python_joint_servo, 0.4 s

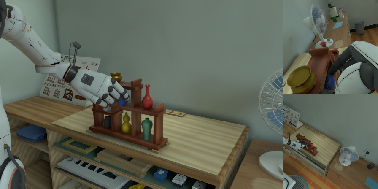R joints -33 1 118 -90 86 153, 607 71 193, 77 -11 -63, -15 -99 0, 24, tips 21 36 176, 22 97 178, 9 64 89, -14 61 80, -31 59 73. Torso joints 395. Base. Camera -153 -505 475, 82 51 -28, 53 -85 0
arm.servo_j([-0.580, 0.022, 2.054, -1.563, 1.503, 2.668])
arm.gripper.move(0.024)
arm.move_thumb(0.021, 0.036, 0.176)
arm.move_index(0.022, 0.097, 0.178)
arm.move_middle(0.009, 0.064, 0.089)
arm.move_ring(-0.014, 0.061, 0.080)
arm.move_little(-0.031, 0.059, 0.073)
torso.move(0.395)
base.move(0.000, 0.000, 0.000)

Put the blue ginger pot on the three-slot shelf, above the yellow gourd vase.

arm.gripper.move(0.031)
arm.move_thumb(0.021, 0.031, 0.177)
arm.move_index(0.021, 0.102, 0.178)
arm.move_ring(-0.015, 0.061, 0.079)
arm.move_little(-0.030, 0.059, 0.073)
